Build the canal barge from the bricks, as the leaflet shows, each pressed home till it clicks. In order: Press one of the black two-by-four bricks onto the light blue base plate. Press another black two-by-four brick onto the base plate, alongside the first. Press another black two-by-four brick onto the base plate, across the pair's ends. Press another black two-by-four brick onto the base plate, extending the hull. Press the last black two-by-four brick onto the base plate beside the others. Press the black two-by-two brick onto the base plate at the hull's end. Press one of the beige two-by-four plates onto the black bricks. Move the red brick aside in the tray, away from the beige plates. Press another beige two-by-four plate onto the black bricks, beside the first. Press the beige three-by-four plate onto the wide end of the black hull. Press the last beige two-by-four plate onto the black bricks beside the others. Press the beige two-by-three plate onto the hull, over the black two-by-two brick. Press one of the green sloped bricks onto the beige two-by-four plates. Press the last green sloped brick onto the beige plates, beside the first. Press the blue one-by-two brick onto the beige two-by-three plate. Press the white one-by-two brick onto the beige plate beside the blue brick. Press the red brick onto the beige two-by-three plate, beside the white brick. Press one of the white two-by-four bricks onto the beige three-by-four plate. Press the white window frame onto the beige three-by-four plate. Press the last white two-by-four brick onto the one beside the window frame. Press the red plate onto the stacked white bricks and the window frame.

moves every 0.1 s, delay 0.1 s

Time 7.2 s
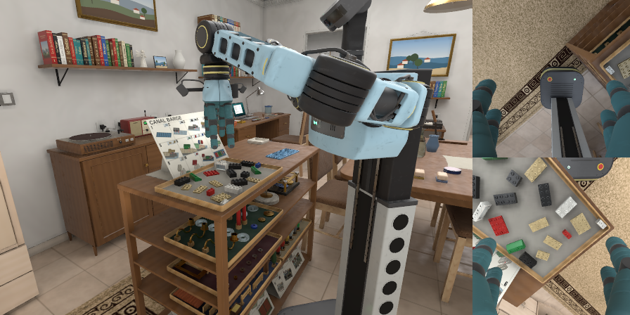C515 R486533504500600499521499402112t519435631i519565631m481565631r481435631e536468555 L491527407503600498480502598112t519566631i519434631m481434631r481566631e537503354

R499505501500496500500t500512504i500481505m500481505r500519505 L504507494
R499507503500494500500t500509500i500491500m500491500r500509500 L506509492e506491495
R499510505500491500500t500503501i500495501m500495501r500505501 L510513489e509490491
R500512508500488500500t500507501i500489501m500489501r500511501 L512516486e513490488
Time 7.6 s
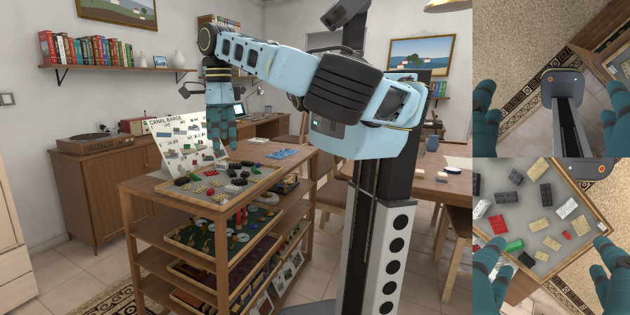C515 R486534505500600499526499403092t519445633i519553634m481553634r481447634e536469556 L492529406503600498480502598112t519566631i519434631m481434631r481566631e539503353

R501515509500485500500t500503498i500499497m500499497r500501497 L516520484
R501518511501483500500t500499499i500501499m500501499r500499499 L519523482
R501519512501480500500t500506500i500490500m500490500r500510500 L522525480
R500521513501478500500t500504498i500497498m500497498r500503498 L524527478
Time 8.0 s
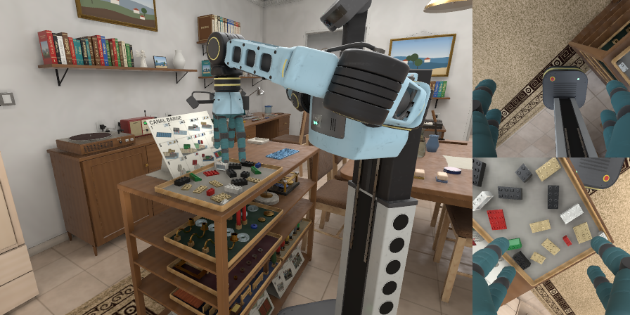C515 R487538508500600499541498409088t519446632i519551633m481551633r481449633e536472560 L497535402502600498480502598112t519566631i519434631m481434631r481566631e544502347

R501522514500477500500t500507498i500495498m500495498r500505498 L526529476
R501522515500476500500t500506499i500496498m500496498r500504498 L527530476
R502522516500476500500t500503500i500500499m500500499r500500499 L527531475
R502522516501476500500t500508500i500489499m500489499r500511499 L527531474
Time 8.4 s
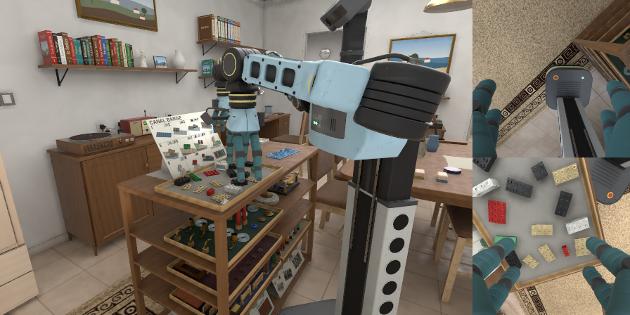C515 R488545513501600498562498422073t519455631i519544631m481544631r481456631e537478564 L506543395502600498480502598112t519566631i519434631m481434631r481566631e553506339

R502523516501477500500t500504500i500496500m500496500r500504500 L526531473
R501523516501477500500t500509500i500495500m500495500r500505500 L526531473
R499523516501477500500t500505500i500495500m500495500r500505500e514543523 L526530474
R499523515501476501500t500505500 L526529474
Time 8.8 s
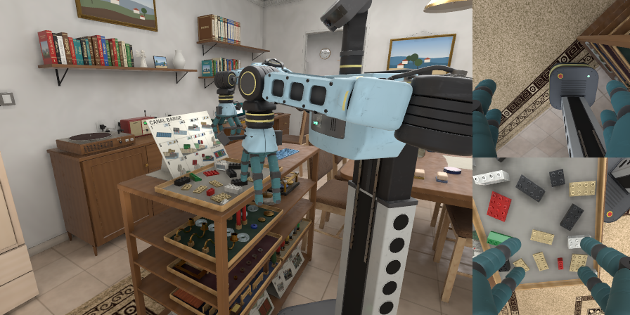C515 R489552519501600499580498440060t519462631i519538631m481538631r481462631e539486570 L514552387502600498480502598112t519566631i519434631m481434631r481566631e564511333

R499524515501476501500t500505499i500490499m500490499r500510499 L526529475
R498523514501476501500t500514498i500479496m500479496r500521496 L526529474
R497523512501476501500t500501500i500501500m500501500r500499500e513565517 L526530474
R497523511500475501500i500506501m500506501r500494501 L526530474
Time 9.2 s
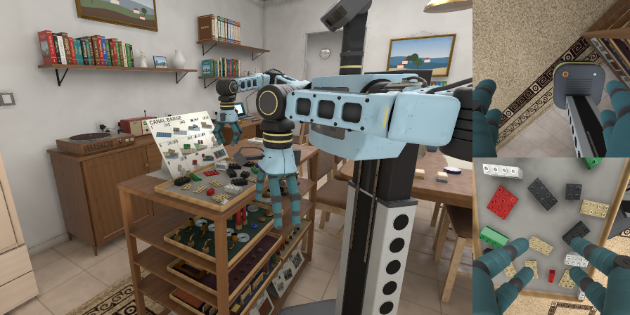C515 R489559525500600499593499463036t519472630i519524630m481524630r481475630e542496575 L523561379502600498480502598112t519566631i519434631m481434631r481566631e577513329

R498523511500476500500t500493501 L527531474
R498523512501476500500e516587501 L527530475
R499524513502476500500r500498500 L527531476
R500524513502477500500e520557496 L526530476
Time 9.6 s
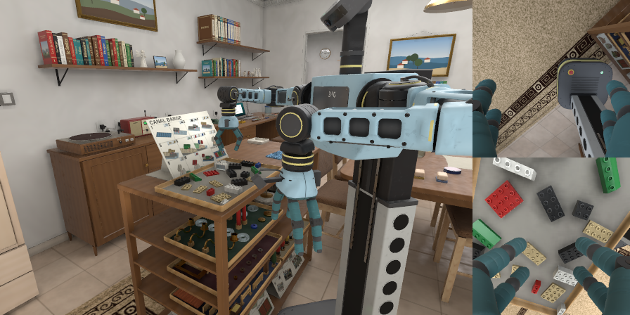C515 R490566530500600498599500490051t519466631i519534631m481534631r481466631e545516578 L532570372503600498480502598112t519566631i519434631m481434631r481566631e590514328

R502523514502478499500e523539498 L525529476
R502521514502479499500 L523527477
R501519513501481500500 L521524479
R500517511501484500500 L518521482
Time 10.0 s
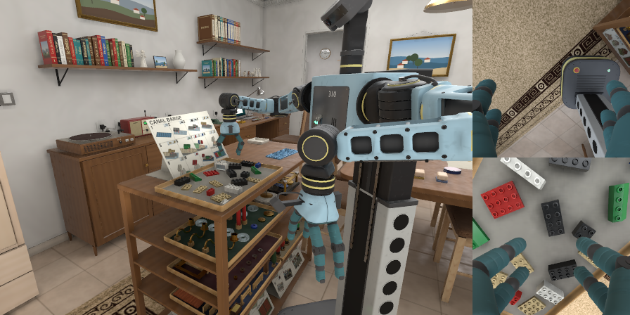C515 R491572535501600499599499514052t519466631i519534631m481534631r481466631e550528577 L540579365503600498480502598112t519566631i519434631m481434631r481566631e602513329

R499514508501487500500 L514518485
R499511505501489500500 L511515488
R498508502501492500500 L508511490
R498506500 L505508493
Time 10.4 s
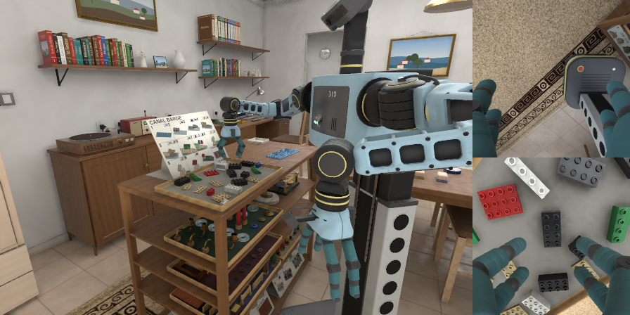C515 R492576538501600500596499528052t519466631i519534631m481534631r481466631e553533577 L545584360503600498480502598112t519566631i519434631m481434631r481566631e608512330

R497504498500497500500
hold
hold
R497501497
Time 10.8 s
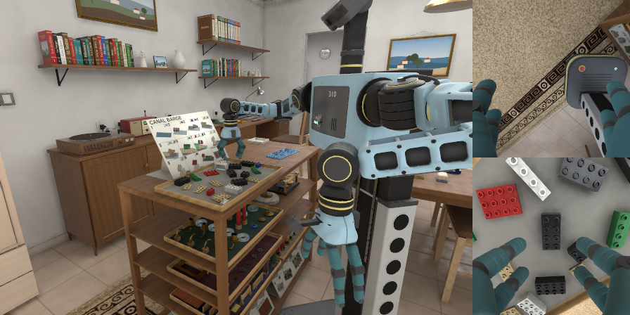C515 R492578539501600500595499531052t519466631i519534631m481534631r481466631e554533577 L546585359503600498480502598112t519566631i519434631m481434631r481566631e610512331

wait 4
R496501495 L498503498
R495502495 L498504497
hold
hold
R497501496
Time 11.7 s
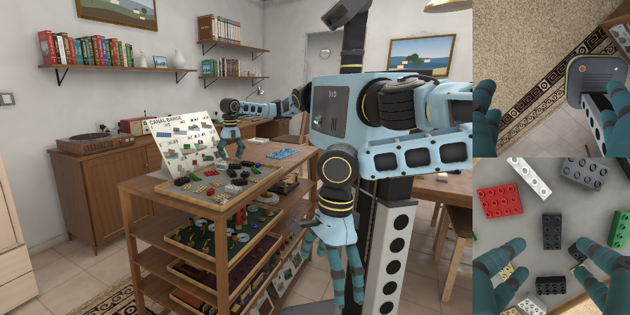C515 R491578538501600500595499531052t519466631i519534631m481534631r481466631e553533577 L546585359503600498480502598112t519566631i519434631m481434631r481566631e610512331

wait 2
R497505497
R497509498t500501500i500498500m500498500r500502500
R497518499i500499500m500499500r500501500
R497524500
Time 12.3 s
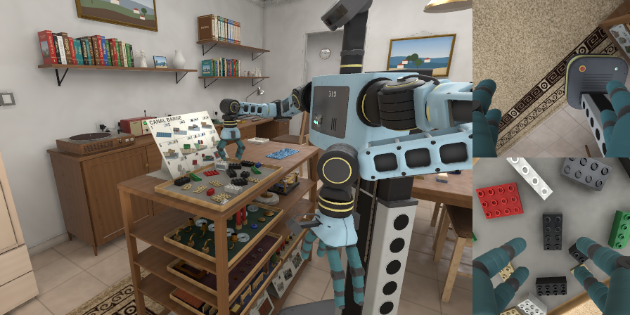C515 R491579538501600500595499531052t519466631i519534631m481534631r481466631e553533577 L546585359503600498480502598112t519566631i519434631m481434631r481566631e610512331

R498529500t500505499i500493499m500493499r500506499
R498531500t500501500i500499500m500499500r500501500
R498532499t500504499i500494499m500494499r500506499
R498531498t500501500i500499500m500499500r500501500
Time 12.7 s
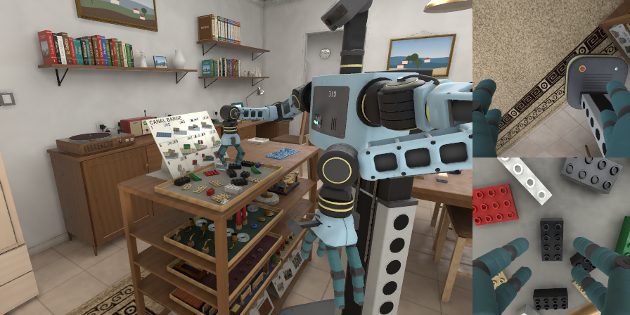C515 R491586539501600500595499531044t519469631i519530631m481530631r481469631e555535576 L546585359503600498480502598112t519566631i519434631m481434631r481566631e610512331

R498526498t500501500i500500501m500500501
R498520498i500501500m500501500
R497513498i500501500m500501500
hold
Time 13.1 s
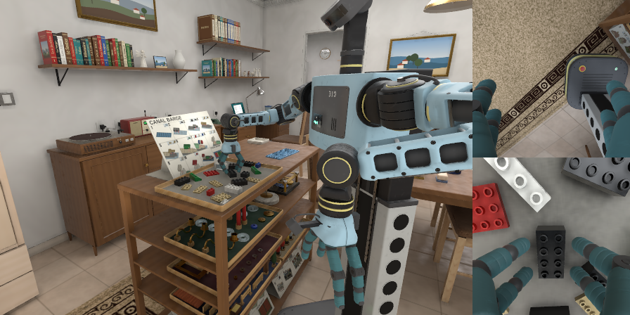C515 R491595540501600500595499531043t519470631i519530631m481530631r481471631e556537576 L546585359503600498480502598112t519566631i519434631m481434631r481566631e610512331

Rr500499500
hold
hold
Rt500512500i500488500m500488500r500512500
Rt500503499i500494499m500494499r500505499
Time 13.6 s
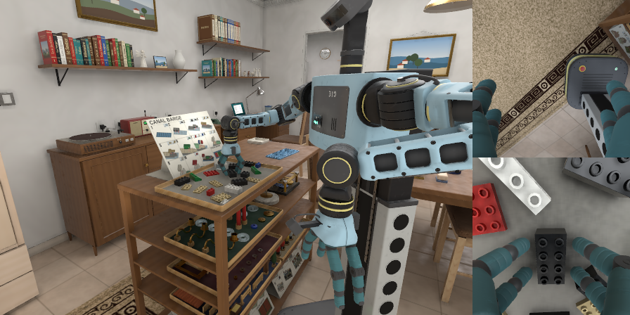C515 R491596540501600500595499531043t519470631i519530631m481530631r481470631e556537576 L546585359503600498480502598112t519566631i519434631m481434631r481566631e610512331

Rt500511497i500483495m500483495r500517496
Rt500504500i500495500m500495500r500504500
Rt500503501
Rt500502502i500499502m500503502r500497502
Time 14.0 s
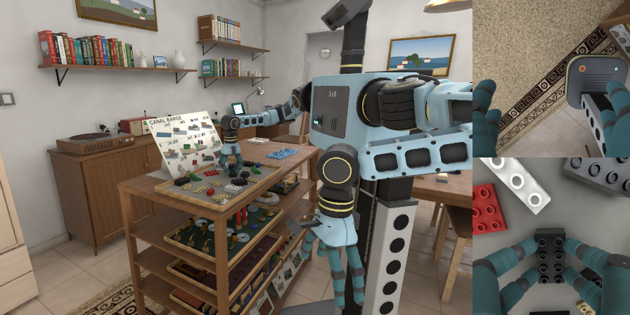C515 R491595540500600500595500531025t519479631i519520630m481520630r481479630e556537576 L546585359503600498480502598112t519566631i519434631m481434631r481566631e610512331

Rt500501500i500498500m500497500r500502500
R497507497t500511496i500483494m500483494r500517494
Rt500503500i500498500m500497500r500504500
Rt500505499i500493498m500494498r500506498
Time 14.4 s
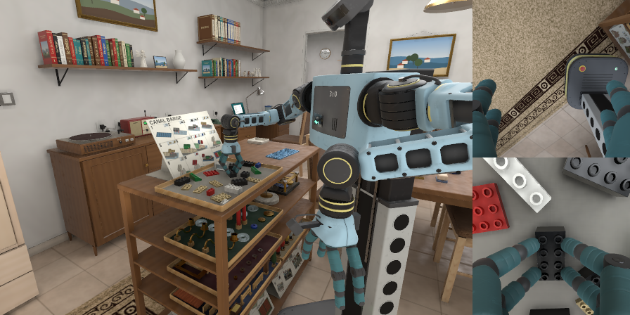C515 R491595540500600500595500531015t519483629i519515629m481515629r481484629e556537576 L546586359503600498480502598112t519566631i519434631m481434631r481566631e609512331

Rt500503500i500495499m500496499r500504499
Rt500505499i500492498m500493498r500506498
Rt500505499i500492498m500492498r500507498
R497502498500500500500t500506498i500491497m500491497r500509498
R497504498t500507498i500490496m500490497r500510497
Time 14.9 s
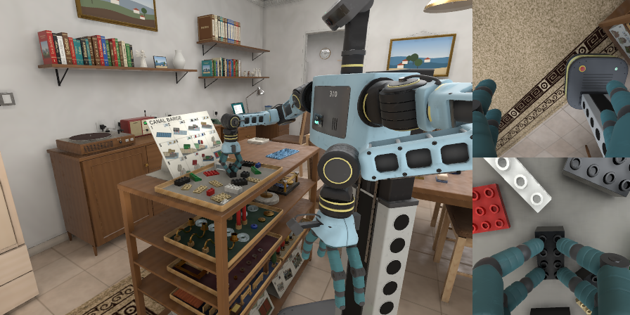C515 R491594540500600501595500531012t518485630i519513629m481514629r481485629e556537576 L546586359503600498480502598112t519566631i519434631m481434631r481566631e609512331

Rt500508497i500489495m500489496r500512496
R497506497t500506498i500490496m500490496r500509496
Ri500494498m500494498r500506498
Ri500496499
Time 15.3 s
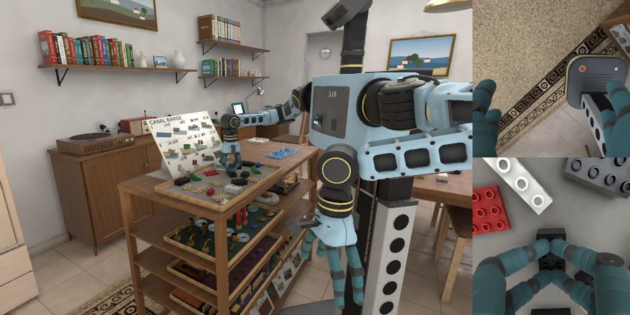C515 R491594540500600500595500531000t518492627i519504626m481505625r481495625e556537576 L546586359503600498480502598112t519566631i519434631m481434631r481566631e610512331

hold
Rt501501500 L498502499
Rt501498501i500502501m500501501r500500501
Rt500489503i500513504m500512504r500489504
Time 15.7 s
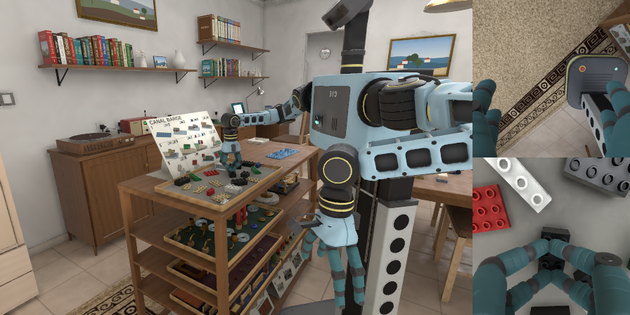C515 R491594540500600500595500531000t518491628i519504626m481505626r481494626e556537576 L546585359503600498480502598112t519566631i519434631m481434631r481566631e610512331

Rt500481503i500523505m500522505r500479505
Rt500481502i500524504m500523505r500477505
Ri500522504r500481504
Rt500495500i500514502r500491501
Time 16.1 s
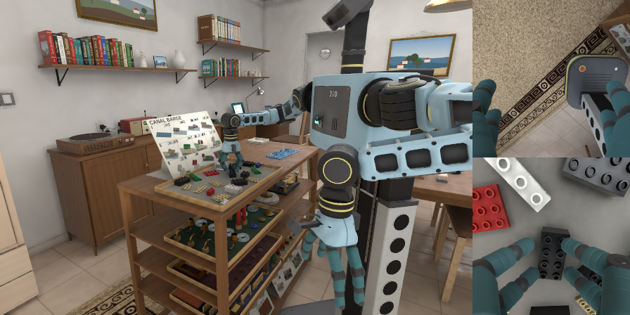C515 R491594540500600501595500531033t519473631i519522630m481525631r481475631e556537576 L546586359503600498480502598112t519566631i519434631m481434631r481566631e609512331

Ri500505501m500503500
hold
hold
hold
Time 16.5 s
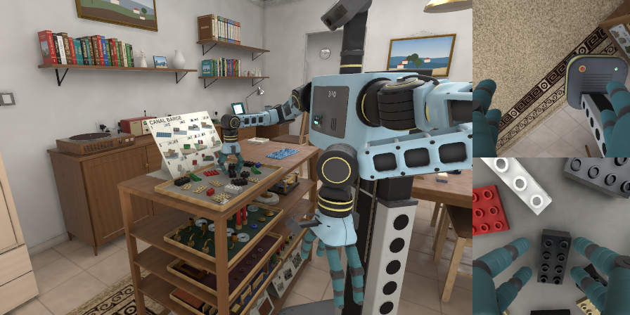C515 R491595540500600501595500531044t519470631i519531631m481530631r481470631e556537576 L546585359503600498480502598112t519566631i519434631m481434631r481566631e610512331

hold
hold
hold
R498507497
